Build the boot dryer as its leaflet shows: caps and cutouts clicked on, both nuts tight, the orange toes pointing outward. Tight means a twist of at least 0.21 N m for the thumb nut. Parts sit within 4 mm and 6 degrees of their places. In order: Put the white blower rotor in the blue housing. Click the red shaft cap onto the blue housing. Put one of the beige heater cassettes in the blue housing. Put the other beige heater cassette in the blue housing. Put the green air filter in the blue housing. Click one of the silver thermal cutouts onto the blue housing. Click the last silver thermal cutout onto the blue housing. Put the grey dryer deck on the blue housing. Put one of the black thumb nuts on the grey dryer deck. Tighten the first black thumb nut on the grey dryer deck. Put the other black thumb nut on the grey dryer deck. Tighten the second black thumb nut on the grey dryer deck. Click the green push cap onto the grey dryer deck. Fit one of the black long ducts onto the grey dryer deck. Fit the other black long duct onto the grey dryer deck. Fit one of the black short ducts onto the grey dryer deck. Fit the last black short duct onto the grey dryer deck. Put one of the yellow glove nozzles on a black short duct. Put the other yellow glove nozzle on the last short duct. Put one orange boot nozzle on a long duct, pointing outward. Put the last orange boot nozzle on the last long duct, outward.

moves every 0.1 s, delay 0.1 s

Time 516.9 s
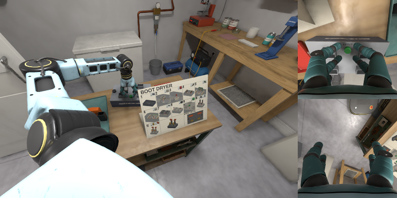C549 R604569244498600500425498567112t519434631i519566631m481566631r481434631e594506168 L470624372500600501400500498027t519522631i519478631m481478631r481522631e414553321 E542548

R500472499e501472501 L500471499e500471500
R500472499e501472501 L500471499e500471500
R500474498e501472501 L500473498e501471501
R500480498e502474501 L499479498e502471502
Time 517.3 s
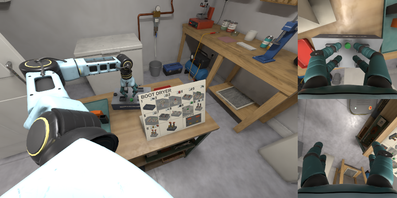C549 R604569244497600500425498567112t519434631i519566631m481566631r481434631e594506168 L470624372500600501400500498027t519522631i519478631m481478631r481522631e414553321 E542548

L500487499
hold
L500498499
hold
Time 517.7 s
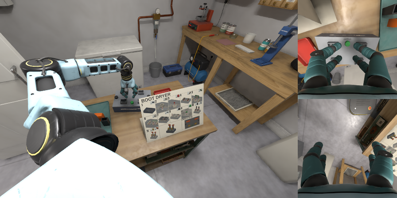C549 R604571244497600500425498566112t519434631i519566631m481566631r481434631e594507169 L470626372499600501400499498027t519522631i519478631m481478631r481522631e415553321 E542548

hold
L494498492500499500500t500503500i500497500m500498500r500503500
L487497483499498500500t500505500i500494500m500495500r500505500
L477497470498496499500t500505500i500495500e474538468
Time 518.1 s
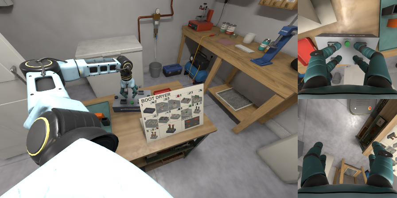C549 R604571244497600500425498567112t519434631i519566631m481566631r481434631e594507168 L469626371499600501400499498029t519523631i519477631m481477631r481523631e414553321 E542548

L469498459498494499500
L465499452497493499500
L463499450497493500500
L462499450496493500500
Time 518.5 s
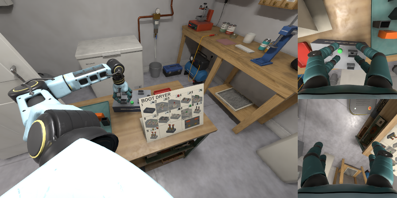C549 R604570244497600500425498567112t519434631i519566631m481566631r481434631e594506168 L461625361501600499400501493037t519527631i519473631m481473631r481527631e405566308 E542548

L461500450496493500500
L461499449495493500500
L460498449496493501500e493523435
L460496448495492501500e497519435
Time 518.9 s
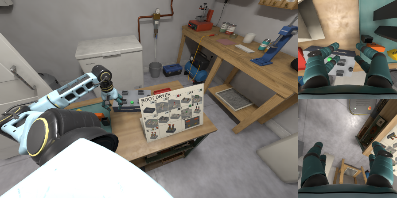C549 R604570244497600500425498567112t519434631i519566631m481566631r481434631e594506169 L450625346502600496401502485038t519527631i519473631m481473631r481527631e399577289 E542548

L461496448496492501500
L462499448495492500500
L462502449496493500500
L460505450495493500500
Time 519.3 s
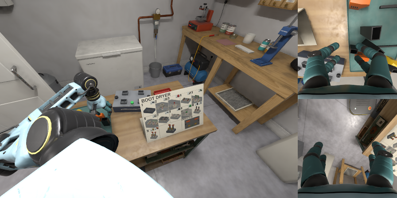C549 R604571244497600500425498567112t519434631i519566631m481566631r481434631e595507169 L436625329503600492403501476038t519527631i519473631m481473631r481527631e399583268 E542548

L460507452496493500500e517503438
L465508459496494500500e519504448
L473508468497495500500
L484505480
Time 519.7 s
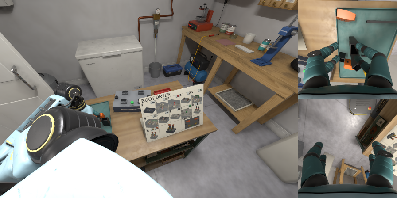C549 R604571244497600500425498567112t519434631i519566631m481566631r481434631e595507169 L425627315505599489405501469038t519527631i519473631m481473631r481527631e403584249 E542548

hold
hold
hold
hold
